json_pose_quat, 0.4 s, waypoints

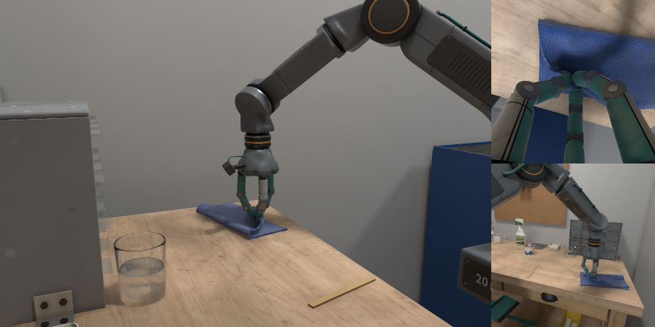R 451 -429 43, 0 0 -100, -11 -99 0, 3, tips 0 -9 147, 10 2 148, -6 8 146. Camera 805 414 339, -35 -91 -20, -93 36 -1
{"arm": {"position": [0.451, -0.429, 0.043], "rotation": [0.001, -0.998, 0.057, -0.001], "gripper": 0.003, "thumb": [0.000, -0.009, 0.147], "index": [0.010, 0.002, 0.148], "middle": [-0.006, 0.008, 0.146]}}

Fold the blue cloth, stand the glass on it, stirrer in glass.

{"arm": {"position": [0.454, -0.428, 0.028], "rotation": [0.000, -0.998, 0.058, -0.002], "gripper": 0.026, "thumb": [0.000, 0.015, 0.131], "index": [-0.023, -0.013, 0.122], "middle": [0.018, -0.010, 0.124]}}
